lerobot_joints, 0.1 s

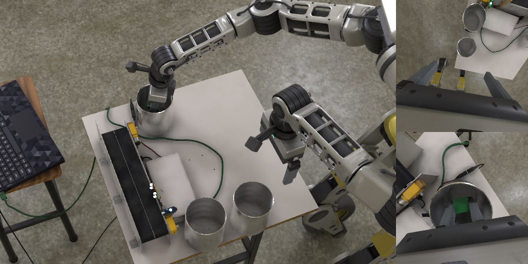R joints 64 49 -77 52 -104 66 -152, 549 -462 82, 15 -7 -99, -42 -91 0, 29. L joints 114 6 -99 86 -65 86 -102, 401 -46 355, 0 0 -100, 0 -100 0, 110. Torso joints 362. Camera 853 496 1501, -23 -49 -84, -93 38 4
{"right_j1.pos": 63.9, "right_j2.pos": 49.4, "right_j3.pos": -76.5, "right_j4.pos": 51.7, "right_j5.pos": -103.9, "right_j6.pos": 65.7, "right_j7.pos": -151.8, "right_grip.pos": 27, "left_j1.pos": 114.2, "left_j2.pos": 5.6, "left_j3.pos": -98.6, "left_j4.pos": 86.3, "left_j5.pos": -65.5, "left_j6.pos": 86.0, "left_j7.pos": -102.0, "left_grip.pos": 100, "t1.pos": 362.2}

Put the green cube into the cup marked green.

{"right_j1.pos": 62.8, "right_j2.pos": 47.6, "right_j3.pos": -76.6, "right_j4.pos": 48.8, "right_j5.pos": -103.8, "right_j6.pos": 63.9, "right_j7.pos": -152.8, "right_grip.pos": 22, "left_j1.pos": 114.2, "left_j2.pos": 5.6, "left_j3.pos": -98.6, "left_j4.pos": 86.3, "left_j5.pos": -65.5, "left_j6.pos": 86.0, "left_j7.pos": -102.0, "left_grip.pos": 100, "t1.pos": 362.2}
